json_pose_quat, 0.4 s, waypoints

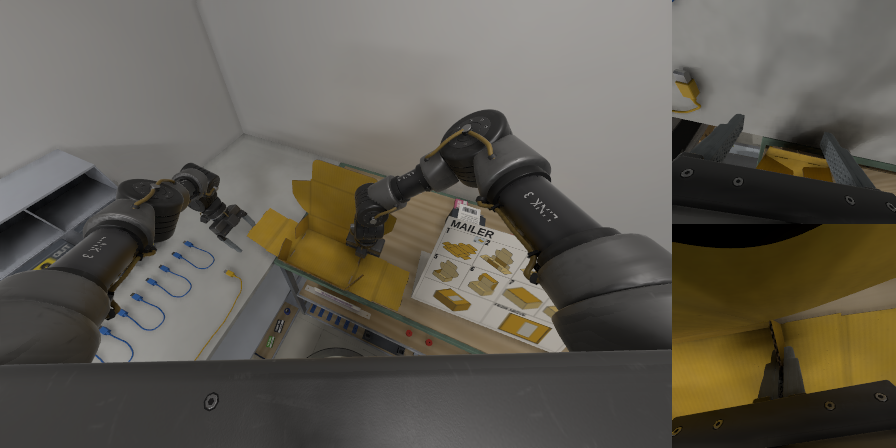R 490 -102 63, 14 -4 -99, -41 -91 -2, 2. L 569 318 50, -21 -47 -85, 91 -41 0, 95. Base. Head -1 54. Camera 123 -1 754, 58 -1 -81, -2 -100 0
{"right": {"position": [0.490, -0.102, 0.063], "rotation": [0.004, 0.975, -0.209, 0.071], "gripper": 0.002}, "left": {"position": [0.569, 0.318, 0.050], "rotation": [0.146, 0.808, 0.524, -0.226], "gripper": 0.095}, "base": [0.000, 0.000, 0.000], "head": [-0.020, 0.951]}

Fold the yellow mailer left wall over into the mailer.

{"right": {"rotation": [0.010, 0.976, -0.205, 0.070], "gripper": 0.000}, "left": {"position": [0.567, 0.314, 0.061], "rotation": [0.147, 0.809, 0.522, -0.229]}, "base": [0.000, 0.000, -0.001]}
